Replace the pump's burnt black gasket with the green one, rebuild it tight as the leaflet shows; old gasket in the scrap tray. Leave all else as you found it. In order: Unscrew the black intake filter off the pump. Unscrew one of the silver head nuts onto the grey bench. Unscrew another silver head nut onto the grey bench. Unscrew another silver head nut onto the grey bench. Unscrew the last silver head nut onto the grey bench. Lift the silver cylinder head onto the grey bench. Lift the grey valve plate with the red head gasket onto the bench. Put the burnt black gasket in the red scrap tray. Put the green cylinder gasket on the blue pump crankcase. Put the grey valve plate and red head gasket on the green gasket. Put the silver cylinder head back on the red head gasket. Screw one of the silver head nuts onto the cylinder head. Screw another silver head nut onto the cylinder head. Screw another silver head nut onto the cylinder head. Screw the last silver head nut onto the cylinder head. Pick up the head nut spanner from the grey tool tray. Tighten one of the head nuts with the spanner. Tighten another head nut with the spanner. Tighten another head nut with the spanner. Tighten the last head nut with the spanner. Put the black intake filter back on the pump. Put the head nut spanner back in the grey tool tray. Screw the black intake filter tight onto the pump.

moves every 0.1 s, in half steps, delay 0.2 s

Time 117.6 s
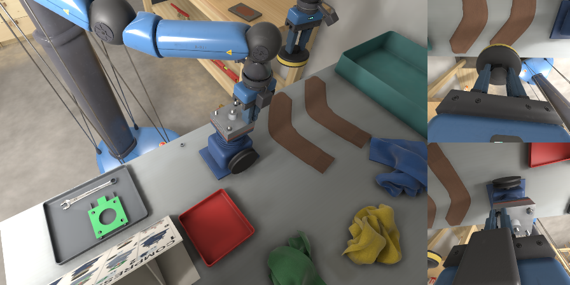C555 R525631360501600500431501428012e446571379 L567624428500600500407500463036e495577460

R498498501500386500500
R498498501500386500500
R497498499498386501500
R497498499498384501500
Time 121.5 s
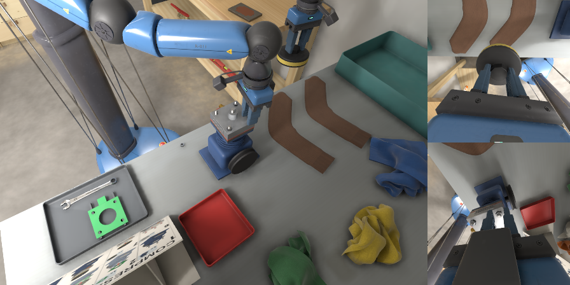C555 R525631360500600500513500401023e447571379 L567624428500600500407500463036e495577460

R498500501500616500500
R500498500500616500500
R500498500500616500500
R500498500500618500500
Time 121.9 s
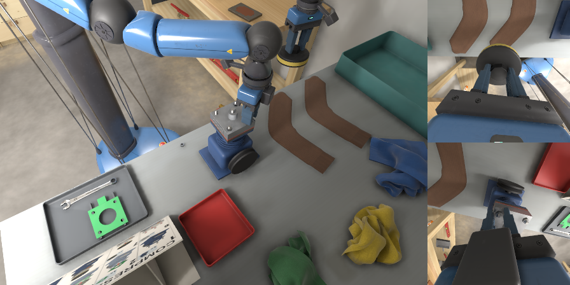C555 R524631360500600500430500428023e447571379 L567624428500600500407500463036e495577460

R497500499500616500500
R497500499499616498500
R500500500499616498500
R500498500502614499500
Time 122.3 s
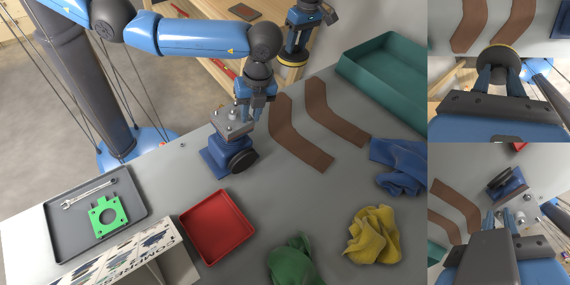C555 R524631360500600500400500510023e447571379 L567624428500600500407500463036e495577460

R498498501502600499500
R498500501500578500477
R500500500500544500500
R500498500500514500500
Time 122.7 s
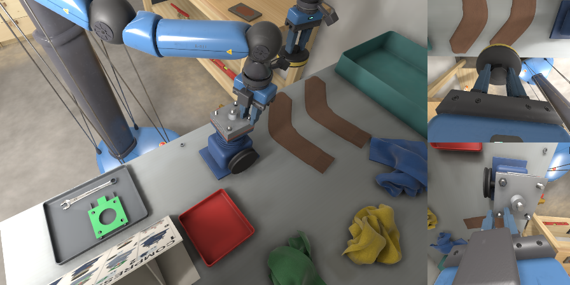C555 R524631360500600500438500579023e447571379 L567624428500600500407500463036e495577460

hold
hold
hold
R498498501500492500500
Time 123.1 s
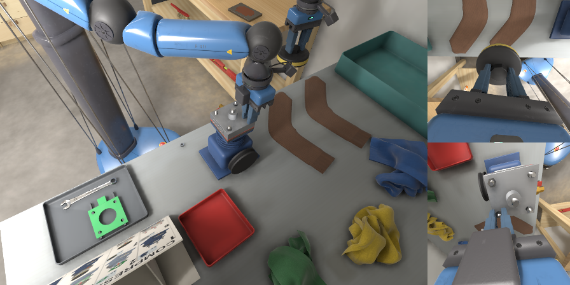C555 R524631360500600500448500586012e447571379 L567624428500600500407500463036e495577460

R500498500500452500500
R498498501500410500500
R498498501500392500500
R498498501500386500500
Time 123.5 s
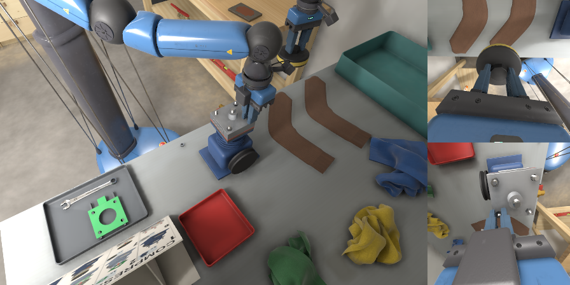C555 R524631360500600500428500570012e447571379 L567624428500600500407500463036e495577460

R498498501500386500500
R498498501500388500500
R498498501500388500500
R498498501500386500500
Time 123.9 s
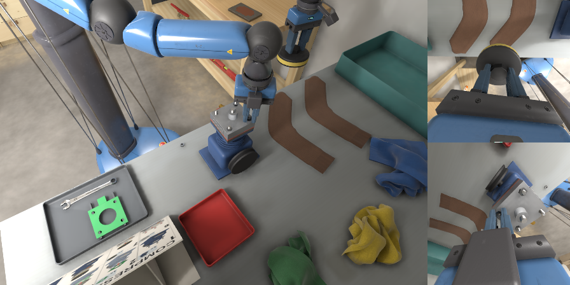C555 R525631360500600500400500490012e447571379 L567624428500600500407500463036e495577460

R498498501500386500500
R498498501500388500500
R498498501500388500500
R498498501500386500500
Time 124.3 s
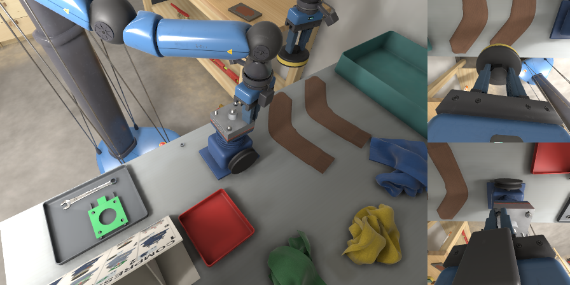C555 R525631360500600500443500418012e447571379 L567624428500600500407500463036e495577460

R498498501500386500500
R498498501500388500500
R497498499500388500500
R497498499500386500500
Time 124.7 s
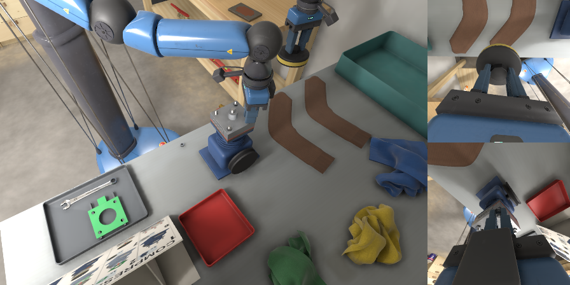C555 R525631360500600500527500404012e447571379 L567624428500600500407500463036e495577460

R497498499500386500500
R497498499500388500500
R498498501499388498500
R498498501499388498500
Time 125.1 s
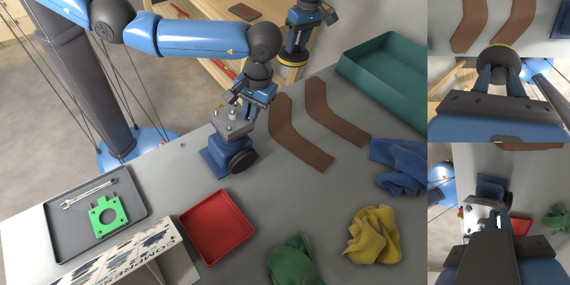C555 R525631360500600500591500459012e447571379 L567624429500600500407500463036e495577460

R498498501500386500500
R499498498500386500500
R499498498500388500500
R500498500500396500500
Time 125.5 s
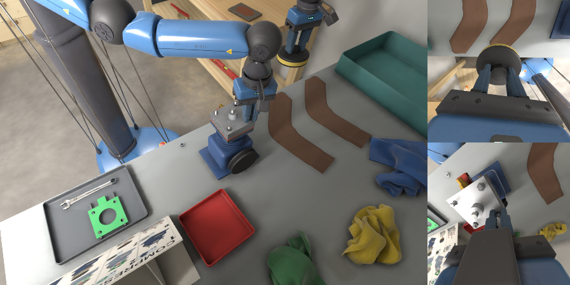C555 R524631360500600500590500543012e447571379 L567624428500600500407500463036e495577460

R500498500499436498500
R500498500499478498500
R500498500500496500500
hold
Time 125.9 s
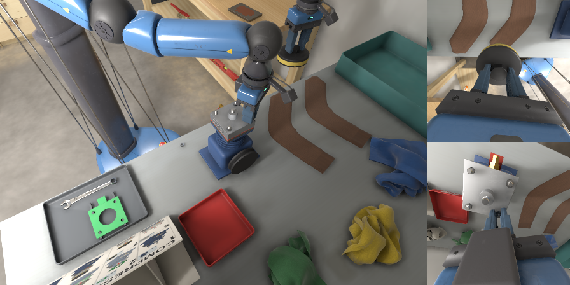C555 R524631360500600500549500587012e447571379 L567624428500600500407500463036e495577460

hold
R500498500500500500511
hold
hold
hold
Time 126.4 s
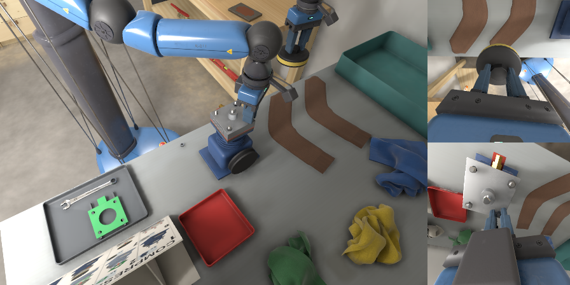C555 R524631360500600500548500587012e447571379 L567624428500600500407500463036e495577460

hold
hold
R497500499500508500500
R497500499500550500500
R498500501500594500500
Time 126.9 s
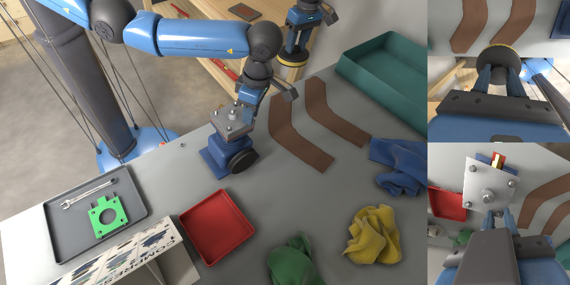C555 R525631360500600500549500587023e447571379 L567624428500600500407500463036e495577460

R498500501500612500500
R498498501500616500500
R500498500500616500500
R500498500500616500500
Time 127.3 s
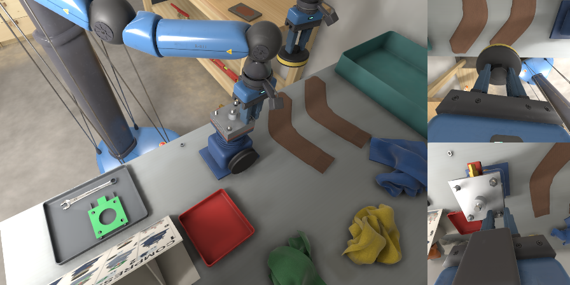C555 R524631360500600500594500535023e446571379 L567624428500600500407500463036e495577460

R500498500500616500500
R498500501500616500500
R498500501500618500500
R498500501500616500500
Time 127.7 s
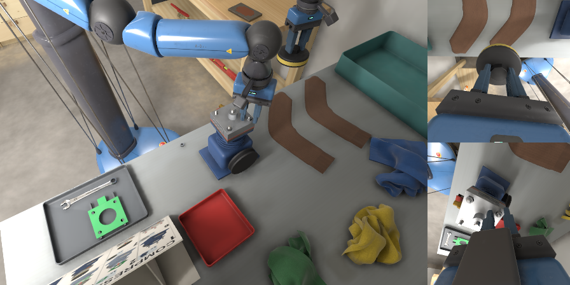C555 R524631360500600500586500448023e446571379 L567624428500600500407500463036e495577460

R500498500500616500500
R500498500500616500500
R500498500502616499500
R498500501502616499500
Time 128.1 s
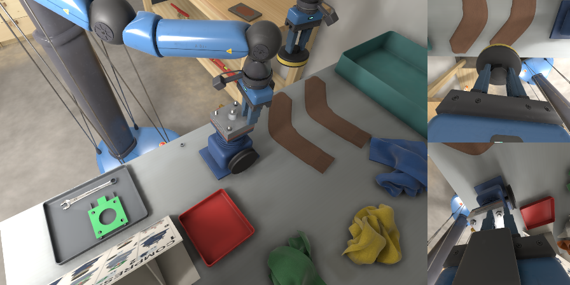C555 R524631360500600500513499401023e447571379 L567624428500600500407500463036e495577460

R497500499500618500500
R500498500500616500500
R500498500500616500500
R498500501500616500500
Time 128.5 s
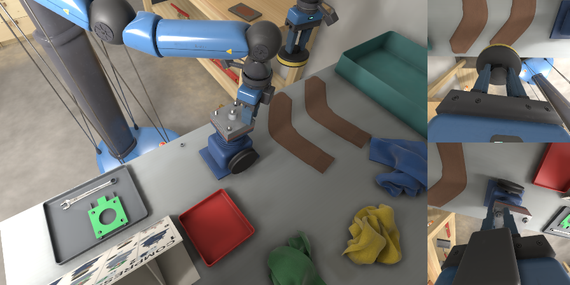C555 R524631360500600500430500429023e447571379 L567624428500600500407500463036e495577460

R498500501502616499500
R500498500502616499500
R500498500500616500500
R498498501500614500500
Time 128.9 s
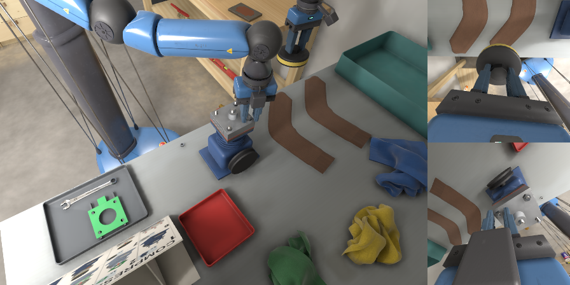C555 R524631360500600500400500510023e447571379 L567624429500600500407500463036e495577460

R498500501500600500500
R500500500500580500477
R500498500500544500500
R498498501500514500500
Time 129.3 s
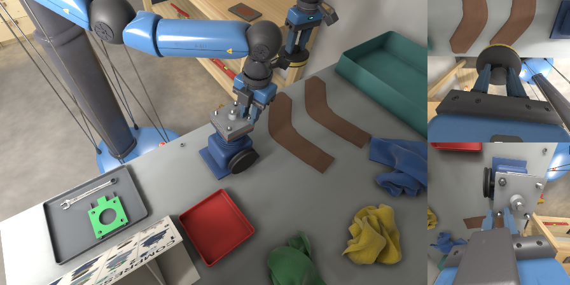C555 R524631360500600500438500579023e447571379 L567624428500600500407500463036e495577460

hold
hold
R498500501
R498500501500492500500
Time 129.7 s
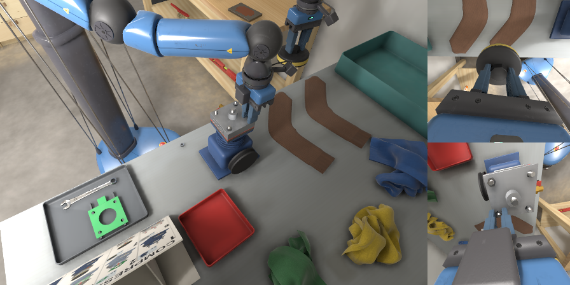C555 R525631360500600500449500586012e447571379 L567624428500600500407500463036e495577460

R498500501500452500500
R498500501500408500500
R498500501500390500500
R498500501500388500500
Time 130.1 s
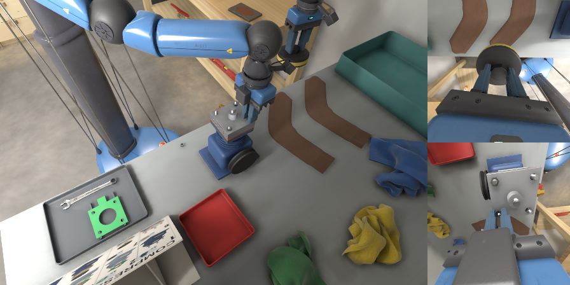C555 R525631360500600500428500570012e447571379 L567624428500600500407500463036e495577460

R498500501500388500500
R498500501500388500500
R498500501500386500500
R498500501500386500500
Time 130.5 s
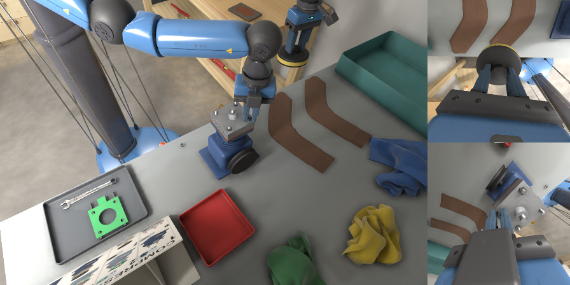C555 R525631360500600500400500491012e446571379 L567624428500600500407500463036e495577460

R498500501500386500500
R498500501498386501500
R498500501498388501500
R498500501500388500500
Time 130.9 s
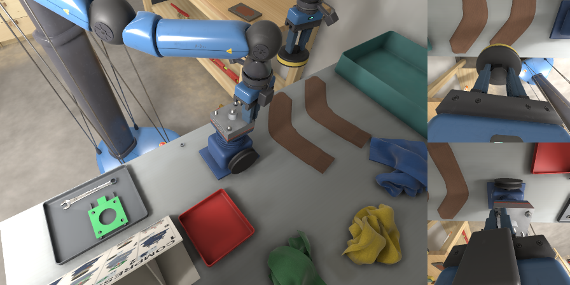C555 R525631360501600500444500417012e447571379 L567624428500600500407500463036e495577460

R498500501500388500500
R498500501500386500500
R498500501500386500500
R498500501498386501500
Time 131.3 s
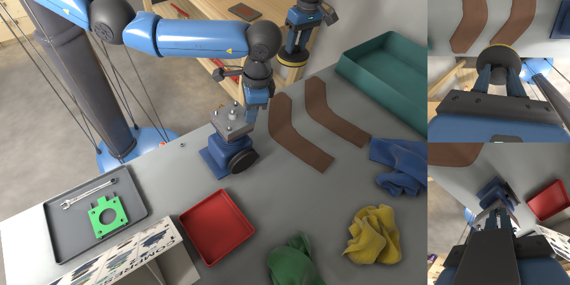C555 R524631360501600500527500404012e446571379 L567624428500600500407500463036e495577460

R498500501498388501500
R498500501500388500500
R498500501500388500500
R498500501500386500500
